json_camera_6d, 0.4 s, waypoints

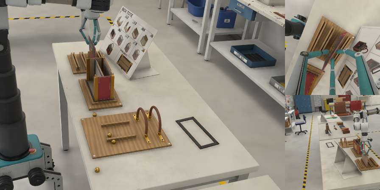R -281 -293 1926, -8 85 53, 94 -11 31, 28, tips 0 -21 200, 17 10 199, -18 10 199. Base. Camera 909, 8 -85 -53
{"arm": {"position": [-0.281, -0.293, 1.926], "rotation": [-0.320, -0.522, 0.791, 0.944, -0.109, 0.310], "gripper": 0.028, "thumb": [0.000, -0.021, 0.200], "index": [0.017, 0.010, 0.199], "middle": [-0.018, 0.010, 0.199]}, "base": [0.000, 0.000, 0.000]}

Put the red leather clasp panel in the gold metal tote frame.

{"arm": {"position": [-0.282, -0.287, 1.930], "rotation": [-0.320, -0.522, 0.791, 0.945, -0.109, 0.310], "gripper": 0.028, "thumb": [0.000, -0.021, 0.199], "index": [0.018, 0.010, 0.199], "middle": [-0.017, 0.010, 0.199]}, "base": [0.000, 0.001, 0.000]}
